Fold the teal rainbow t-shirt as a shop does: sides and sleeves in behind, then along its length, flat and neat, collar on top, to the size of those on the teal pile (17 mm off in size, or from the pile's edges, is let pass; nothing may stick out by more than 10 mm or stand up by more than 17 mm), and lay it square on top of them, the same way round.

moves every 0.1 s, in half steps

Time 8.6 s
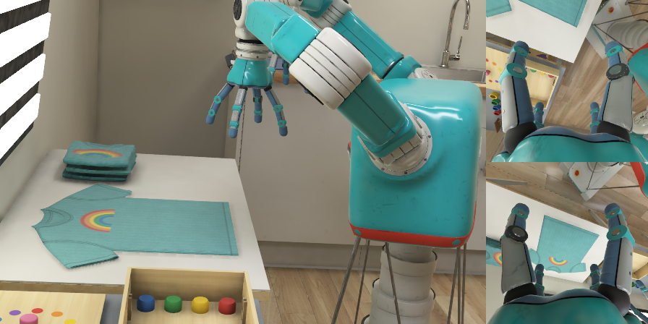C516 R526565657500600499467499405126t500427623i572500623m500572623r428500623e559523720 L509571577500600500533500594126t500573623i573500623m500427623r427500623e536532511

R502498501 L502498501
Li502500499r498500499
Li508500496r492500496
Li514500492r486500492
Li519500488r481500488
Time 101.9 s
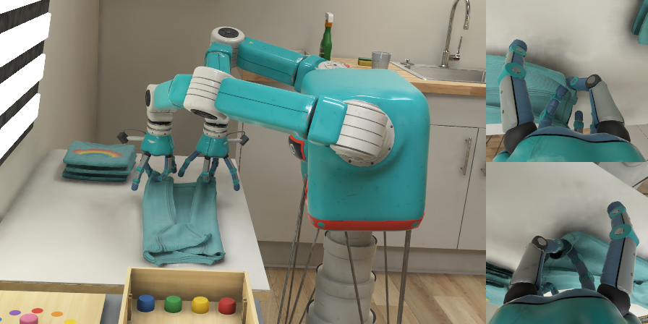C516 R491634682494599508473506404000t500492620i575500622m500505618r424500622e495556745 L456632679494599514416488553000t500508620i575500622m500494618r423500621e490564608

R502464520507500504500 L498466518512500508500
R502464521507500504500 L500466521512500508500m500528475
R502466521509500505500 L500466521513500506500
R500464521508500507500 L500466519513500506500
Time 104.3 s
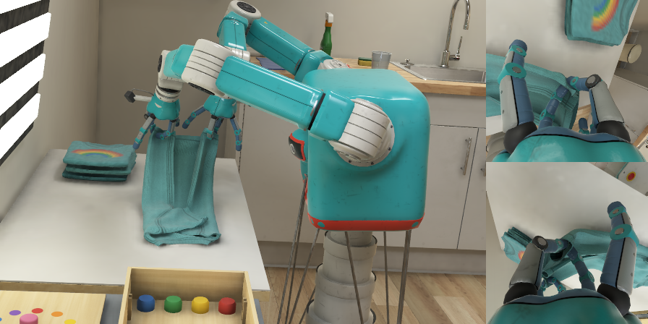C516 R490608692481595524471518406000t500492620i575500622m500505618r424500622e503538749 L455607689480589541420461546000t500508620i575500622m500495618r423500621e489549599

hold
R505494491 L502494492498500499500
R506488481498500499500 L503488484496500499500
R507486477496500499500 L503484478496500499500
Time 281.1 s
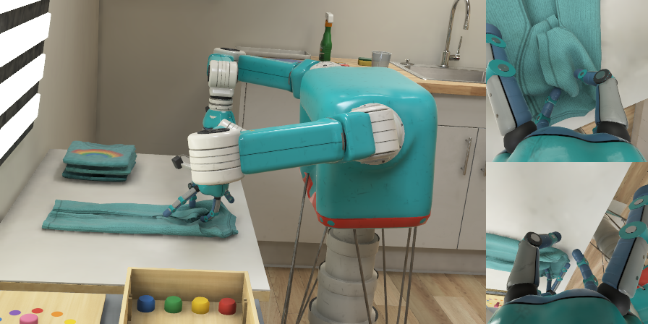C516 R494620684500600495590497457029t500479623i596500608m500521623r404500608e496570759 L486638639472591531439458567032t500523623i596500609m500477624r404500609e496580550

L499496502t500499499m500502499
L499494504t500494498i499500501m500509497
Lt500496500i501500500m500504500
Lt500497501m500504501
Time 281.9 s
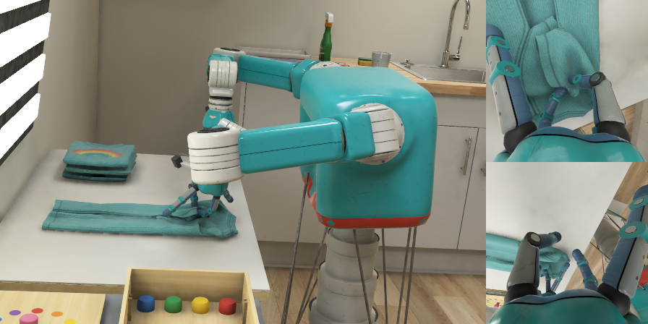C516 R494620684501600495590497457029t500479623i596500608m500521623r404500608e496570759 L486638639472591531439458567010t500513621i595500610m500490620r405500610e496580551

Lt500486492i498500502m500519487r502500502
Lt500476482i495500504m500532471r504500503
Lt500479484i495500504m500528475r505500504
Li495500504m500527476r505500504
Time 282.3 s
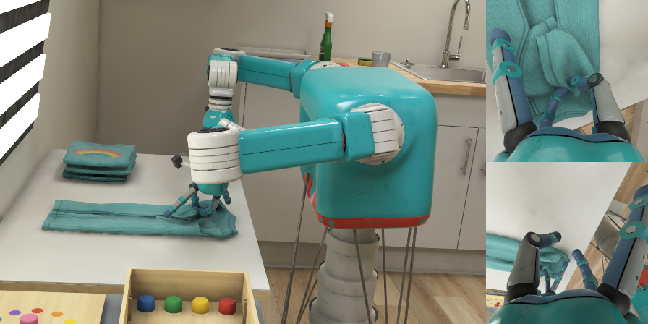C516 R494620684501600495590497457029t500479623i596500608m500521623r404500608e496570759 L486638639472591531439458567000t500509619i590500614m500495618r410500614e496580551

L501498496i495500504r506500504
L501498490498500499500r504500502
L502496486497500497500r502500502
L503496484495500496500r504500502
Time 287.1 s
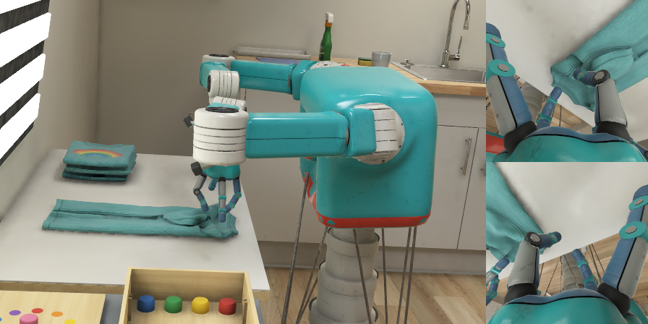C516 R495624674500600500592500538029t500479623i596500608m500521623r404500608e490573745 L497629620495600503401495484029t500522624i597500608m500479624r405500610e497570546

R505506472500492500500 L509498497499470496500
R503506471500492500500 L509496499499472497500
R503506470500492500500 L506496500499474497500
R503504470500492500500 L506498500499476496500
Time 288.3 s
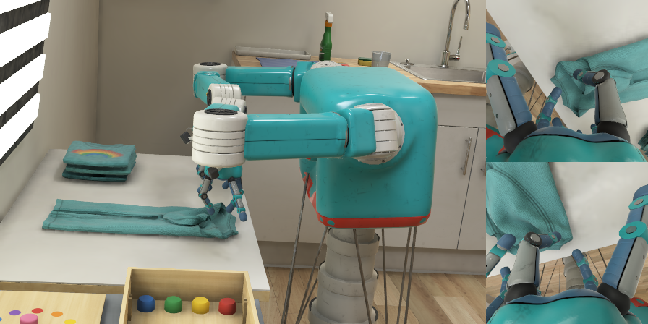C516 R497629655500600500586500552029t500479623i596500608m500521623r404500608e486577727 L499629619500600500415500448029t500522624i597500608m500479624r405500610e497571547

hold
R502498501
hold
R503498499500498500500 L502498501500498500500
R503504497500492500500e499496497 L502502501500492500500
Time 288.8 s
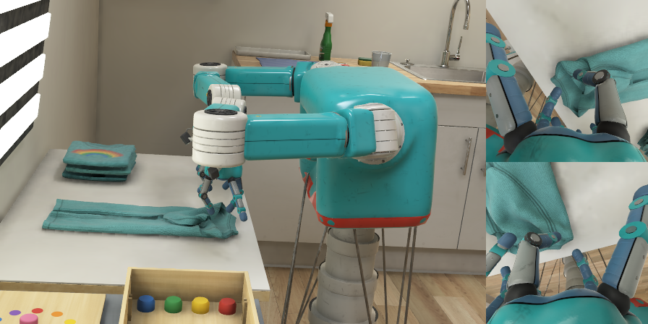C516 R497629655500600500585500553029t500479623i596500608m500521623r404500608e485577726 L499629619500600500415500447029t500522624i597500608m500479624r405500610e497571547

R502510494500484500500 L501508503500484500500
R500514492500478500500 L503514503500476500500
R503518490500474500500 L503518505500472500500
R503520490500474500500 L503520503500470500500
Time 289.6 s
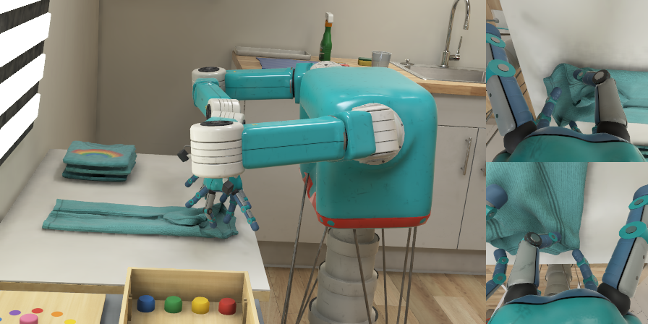C516 R497637652500600501563499577029t500479623i596500608m500521623r404500608e485580723 L500637620500600500440500420029t500522624i597500608m500479624r405500610e497576548

R503520499 L502518501
R503524499 L502520501
R501524498 L502520501
R501522498 L502520501
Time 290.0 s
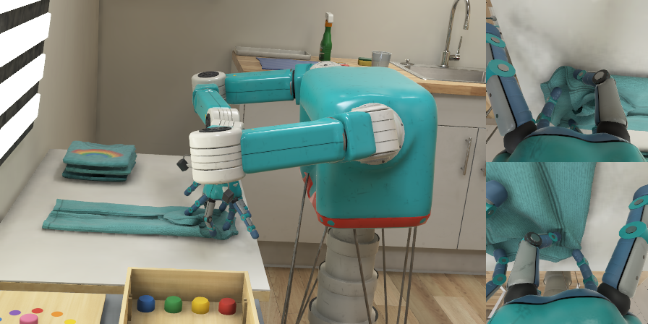C516 R497643651500600501563499578029t500479623i596500608m500521623r404500608e486583722 L500642621500600500440500420029t500522623i597500608m500479624r405500610e497579549

R502520501 L503520499
R502512501
R503508503500500500500 L501506498m500499500
Rt500498501
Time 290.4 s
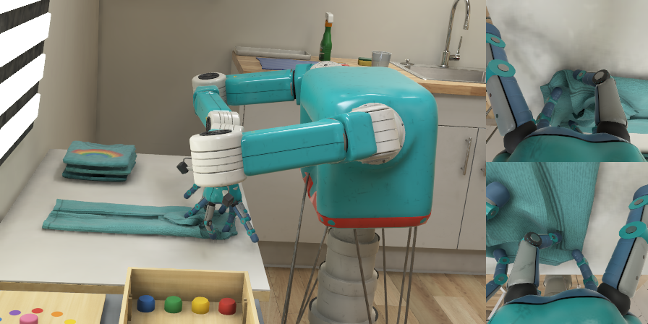C516 R497644651500600500563500578027t500480623i596500608m500521623r404500608e486584722 L500643621500600500440500420027t500521623i597500608m500480622r405500610e497581549

hold
Rt500498501 Lm500498501
Rt500501501m500498501 Lt500498500m500501501
R502506501t500506498i498500502m500491497r501500501 Lt500492497i498500502m500510496r500500499
Rt500514493i496500504m500479489r503500503 Lt500484492i495500504m500522489r502500502
Rt500523486i495500504m500469478r506500505 Lt500477485i495500504m500532477r504500504
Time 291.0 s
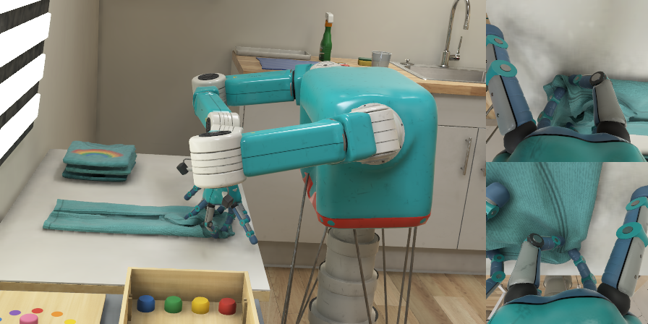C516 R497644651500600500563500578012t500487620i595500609m500512619r404500609e486585722 L500644620500600500440500420010t500512620i595500610m500489619r406500611e497581549

Rt500520487i495500504m500473479r506500505 Lt500479485i495500504m500528477r505500504
Rt500514492i495500504m500481487r506500504 Lt500484490i495500504m500521484r506500505
Rt500517489i495500504m500478483r505500504 Lt500483489i495500504m500523482
Rt500518487i494500504m500476480r506500504 Lt500482488i494500504m500524481r506500504
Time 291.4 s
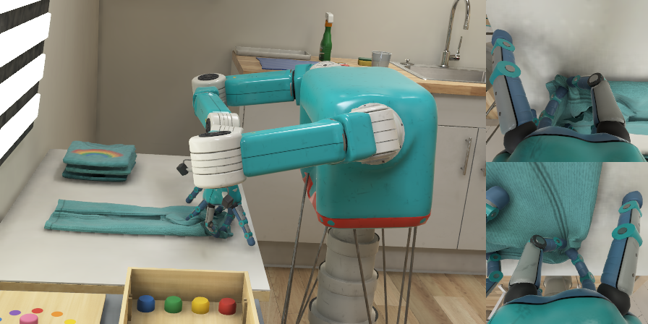C516 R497645651500600500563500578001t500491619i588500615m500505616r412500615e486585722 L500644621500600500440500420001t500509619i588500615m500494617r410500614e497581549

Rt500520486i494500504m500475479r506500504 L502498501500500500500t500480486i494500504m500526479
Rt500521485i495500503m500474479r504500503 Lt500479485i494500504m500527478r504500503
Ri495500503r504500502 Lt500478484i494500503
Rt500522484m500473477r502500501 L503500499i495500503m500528476
R501500503i496500502 Lt500477482
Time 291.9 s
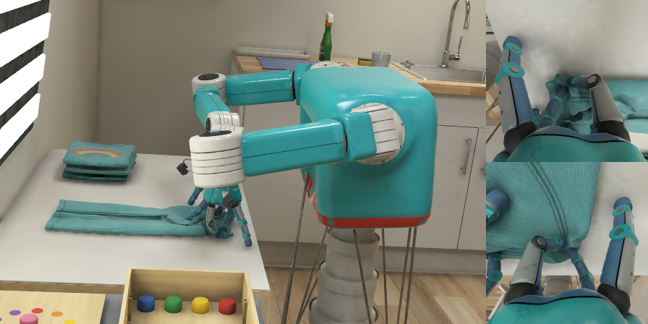C516 R497645651500600500563500578000t500492620i581500620m500505618r419500619e486585722 L500644621499600500440500420001t500508620i580500620m500494618r413500616e497581549

Rm500472476r502500501 Li496500502
Rt500522483i497500501 Li498500501m500529474
Ri497500501m500472475
R500498500i497500501r502500501 L501498498i499500500
R500490500r502500501 L501490498
R501482503 L501482498i499500500
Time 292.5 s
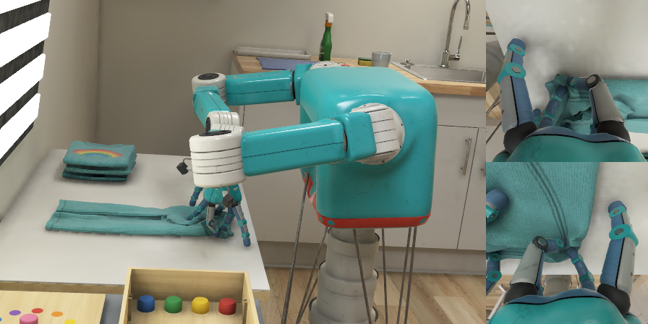C516 R497644651500600500563500578000t500492620i576500621m500505618r421500621e486584722 L500643620500600500440500420001t500508620i576500622m500494619r413500616e497580548

R501472503 L501474498i499500500
R502468501r501500500 L500468500
R500468500 L501468498
R500470500r502500500 L501470498
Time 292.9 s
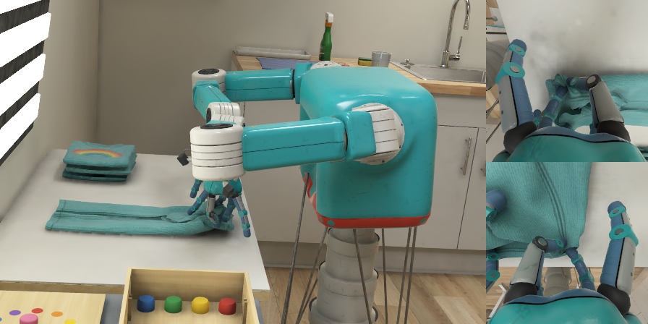C516 R497638651500600500563500578000t500492620i576500622m500505618r423500621e486581723 L499638620500600500440500420001t500508620i575500622m500494619r415500617e497577548

R501474503r502500501 L502472501
R501480503 L502480501
R502488501
hold
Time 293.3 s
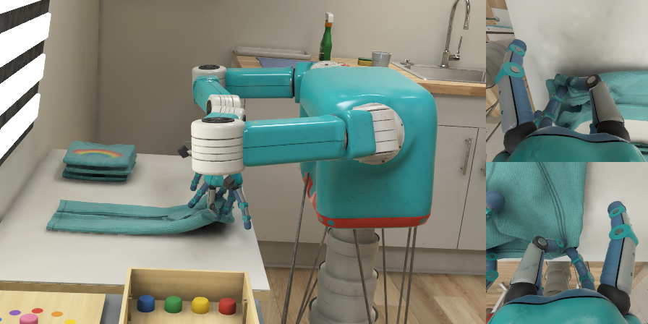C516 R497634652500600500563500578000t500492620i576500622m500505618r424500622e485579723 L499634620500600500440500420001t500508620i575500622m500494619r415500617e497575548

hold
hold
R500480500 L502480501
R500464500 L502464501
R502454501 L501454498
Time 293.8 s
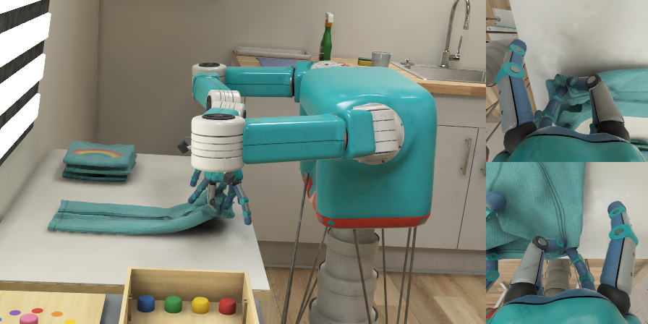C516 R497630652500600500563500578000t500492620i576500622m500505618r425500622e485576723 L499630620500600500440500420001t500508620i575500622m500494619r415500617e497572548

R500452500 L501454498
R500448500 L498452499
R498448499 L497450501
R498452499 L497452501
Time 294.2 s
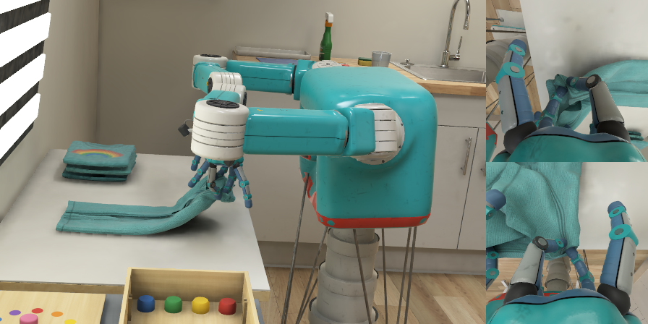C516 R496620652500600500563500578000t500492620i576500622m500505618r425500622e485570723 L499620620500600500440500420001t500508620i575500622m500494619r415500617e497566547

R496458501 L496458501
R487466500 L488464498
R477472499497500501500 L478468497
R463476499495500503500 L459474496
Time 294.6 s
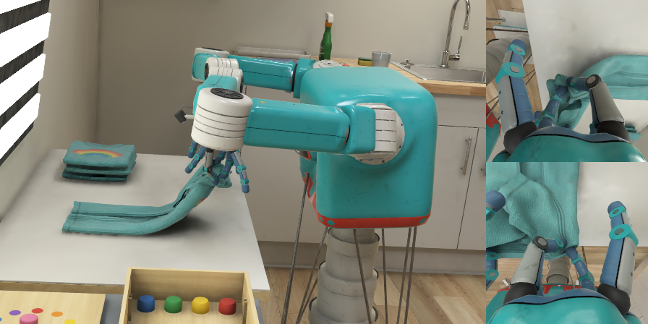C516 R493613652500600500563501578000t500492620i576500622m500505618r425500622e485566723 L496612620500600500440500420001t500508620i575500622m500494619r415500617e497562547

R449476497495500503500 L444478497
R440482496497500503500 L436484497
R439490495496500505500 L437488495499500502500
R442496497496500505500 L440494496
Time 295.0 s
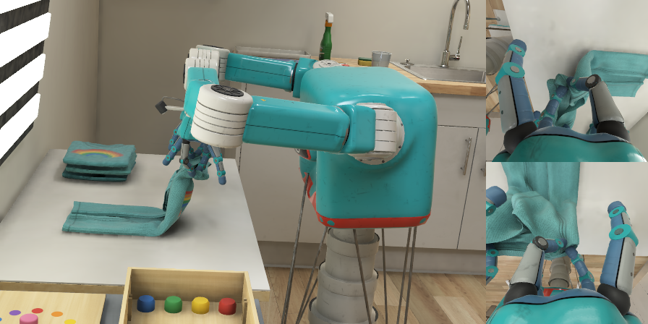C516 R482609651498600497563504578000t500492620i576500622m500505618r425500622e485565724 L484609619500600500440500420001t500508620i575500622m500494619r415500617e497561548

R446500498497500503500 L444500497497500503500
R451504497495500503500 L449504497497500503500
R453508498495500503500 L453506498497500503500
R454510498497500503500t500523482 L455510496497500503500
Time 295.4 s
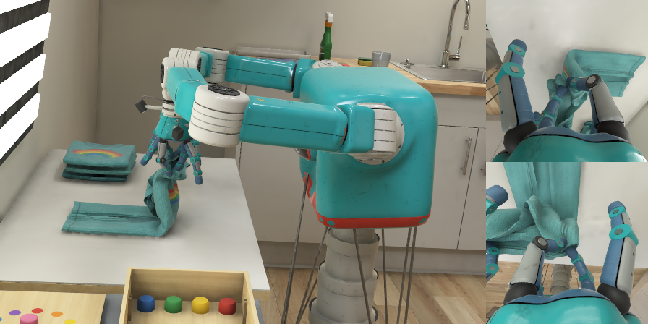C516 R468611650495600493563508578000t500492620i576500622m500505618r425500622e485567724 L470610618499600498440498420001t500508620i575500622m500494619r415500617e496562551

R457514497497500503500 L457514497497500503500
R459516498496500505500 L459516498497500503500
R463516499 L463516497
R467516498497500503500 L469516499499500504500
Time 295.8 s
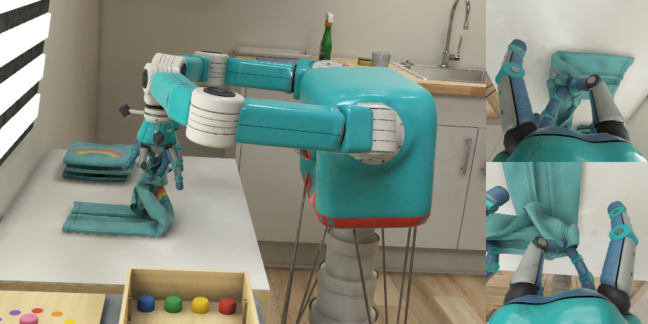C516 R459615650493599491562511577000t500492620i576500622m500505618r425500622e485569723 L461614618497600496440495420001t500508620i575500622m500494619r415500617e494564555

R469518499 L471518497497500503500
R473518500497500501500 L475518499
R477514499497500503500 L479516500
R488508498 L488508498499500502500
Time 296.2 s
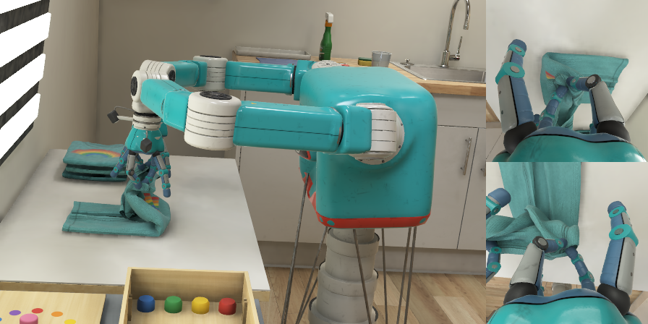C516 R452619650492599489562514577000t500492620i576500622m500505618r425500622e485572722 L455618617496600494440493420001t500508620i575500622m500494619r415500617e493566557

hold
hold
hold
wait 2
R502496501
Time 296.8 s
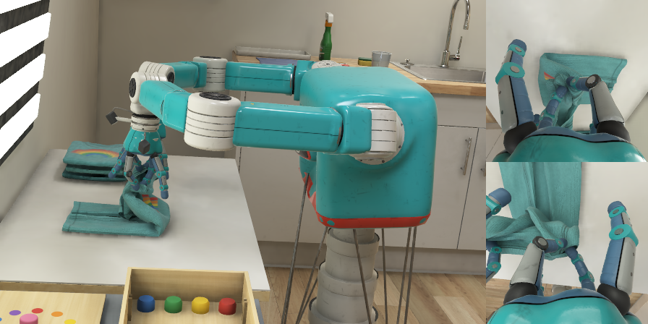C516 R452620649491599489562514577000t500492620i576500622m500505618r425500622e485572721 L454619617496600494440493420001t500508620i575500622m500494619r415500617e493566557

Re500492500 B507500500
B522500500
B535500500
R494502500501500498500 B542500500
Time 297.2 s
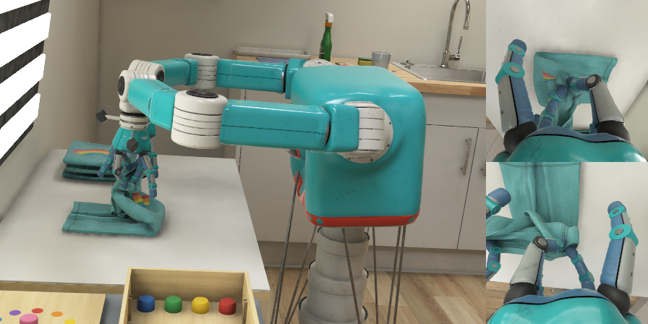C516 R443619649491599489562514577000t500492620i576500622m500505618r425500622e476571721 L445619617495600494440493420001t500508620i575500622m500494619r415500617e484566557

B539500500
B529500500
B514500500
R506494500
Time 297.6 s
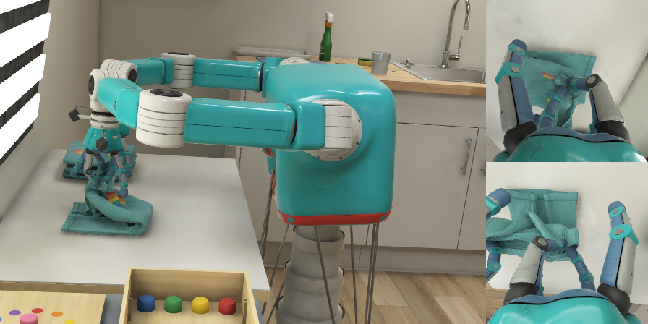C516 R430620649492599489562513577000t500492620i576500622m500505618r425500622e464571721 L433619617496600494440493420001t500508620i575500622m500494619r415500617e472566557

hold
hold
hold
hold
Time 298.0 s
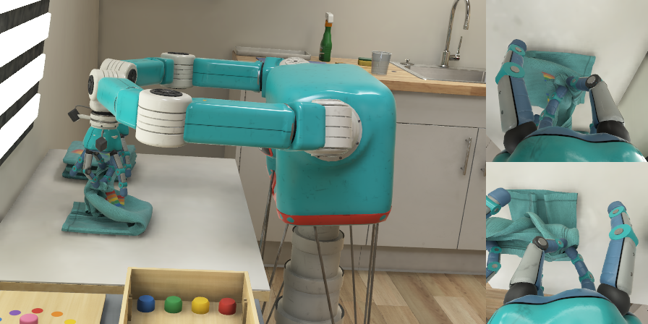C516 R430620649492599489562514577000t500492620i576500622m500505618r425500622e464571721 L433619616496600494440493420001t500508620i575500622m500494619r415500617e472566557

hold
hold
R496506499 L496506499
R492514500499502502500 L492512498499502502500
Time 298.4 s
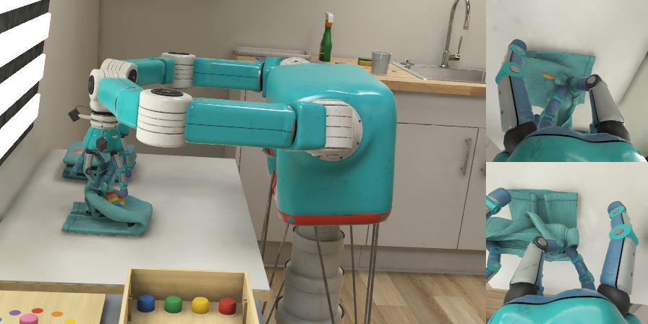C516 R430620649492599489562514577000t500492620i576500622m500505618r425500622e464571720 L433619617496600494440493420001t500508620i575500622m500494619r415500617e472566557

R488520498 L488518498497502501500
R486522498497502501500 L485522500497502501500
R484526499497502503500 L484526497497502501500
R482528498497504503500 L482526497497504501500
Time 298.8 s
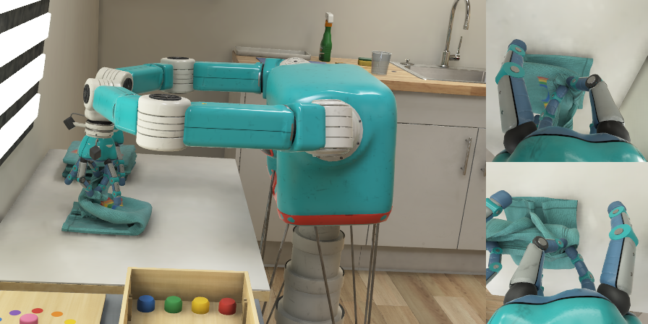C516 R427625648490599488563515576000t500492620i576500622m500505618r425500622e464574720 L430624616495600493439491421001t500508620i575500622m500494619r415500617e471569559

R480528496497504503500 L480528498499504504500
R478528497497504503500 L480528496499502504500
R480526498497504503500 L480526496497502503500
R480524498497504503500 L480524498497504503500
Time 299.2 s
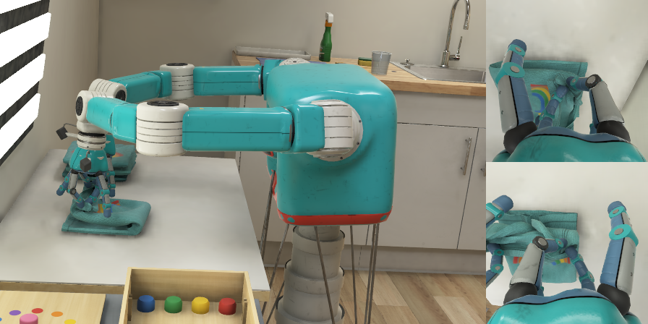C516 R422633647488598486565519573000t500492620i576500622m500505618r425500622e464578718 L424631615493599491437488423001t500508620i575500622m500494619r415500617e471572561

R482522498497504501500 L482522498497504501500
R484520499499504502500 L482520497497504501500
R486516498499504502500 L484518497
R488510498 L489512496499502504500
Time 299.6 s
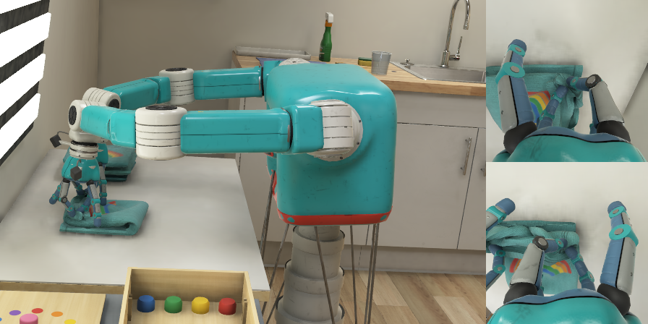C516 R418637647486598486567520572000t500492620i576500622m500505618r425500622e464581715 L420636615492599490436487425001t500508620i575500622m500494618r415500617e470575564

R494504500499502502500 L496504499
hold
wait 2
L500498500
hold
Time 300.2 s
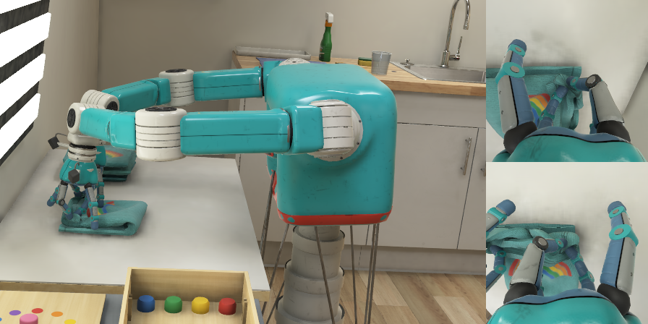C516 R417638647485598485568521571000t500492620i576500622m500505618r424500622e464582715 L419638615490599490435486425001t500508620i575500622m500494618r415500617e470576564

hold
R500496500
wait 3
R498500499t500519486m500477481 L500498500t500481486m500525480
R498502499t500517488m500479484 L498500499t500483488m500523483
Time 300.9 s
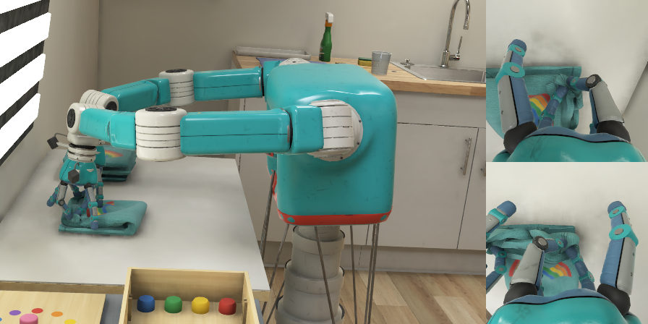C516 R416639647485598485568521571000t500492621i576500622m500505618r424500622e464582715 L419638615490599490435486425001t500508620i575500622m500494619r415500617e470576564

R498502499t500512492i505500498m500486490r495500497 L497502497t500488492i505500498m500516489r498500498
R498502499t500500499i512500494m500501500r488500494 L497502495t500500499i511500494m500501499r496500497
R498500499t500489502i515500491m500515504r485500491 L499500496t500512502i515500491m500487504r490500492
R498498499t500490503i512500492m500513505r487500492 L499498497t500510502m500488504
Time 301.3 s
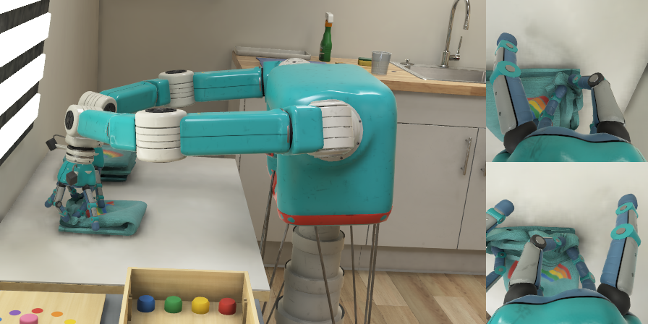C516 R416639647486598485568521571006t500488621i586500617m500508619r413500616e465582714 L418638614490599490435486425007t500512621i585500617m500491620r413500616e470576564

Rt500487502i509500493m500518504 Lt500513502i509500493m500483504
Rt500494501i507500494m500515503 Lt500507501i507500495m500486502r494500495
Rm500508501r495500496 Lt500503501m500488502r494500495
R502494501m500501500 L502496501i503500498m500492501r497500497
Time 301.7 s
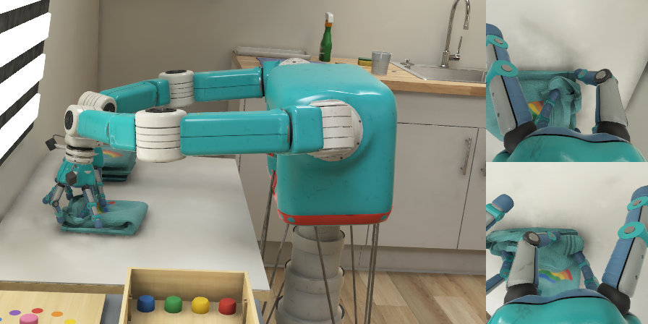C516 R415639647486598485568521571035t500477623i595500609m500525624r407500611e465582714 L418638614490599490435486425035t500523623i595500609m500475623r405500610e470576565

R502482501m500497500 L503484499i501500499r498500498
R504468501 L504472499m500498501
R508460502497502501500 L506466500m500501500r497500497
R510458503497504501500t500499500m500501500 L509464499498502499500m500505499r498500498
